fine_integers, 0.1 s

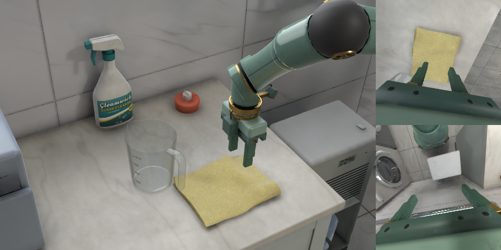R 457 6 1155, 0 0 -100, 0 100 0, 110. L 260 553 920, 0 0 -100, -100 0 0, 50. Camera -478 1116 1750, 67 -39 -63, -49 -87 1
45741,623,115542,-7,-31402,-4,11000,26002,55317,92027,22171,-22230,17,5045

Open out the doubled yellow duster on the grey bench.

45751,616,115538,-9,-31408,1,11000,24579,56408,89330,22191,-22236,-45,5045
